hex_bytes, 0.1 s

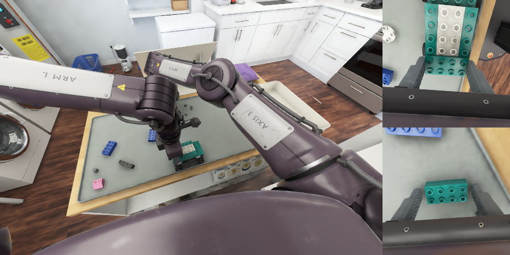R -104 511 496, 0 100 0, 25 0 97, 78. L -64 451 207, 0 100 1, 33 0 -94, 62. Base. Head -12 54. Camera 539, 0 81 58, 100 0 0

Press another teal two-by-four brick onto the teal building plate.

80080080080080080049C80080080080080080085B800800800800800
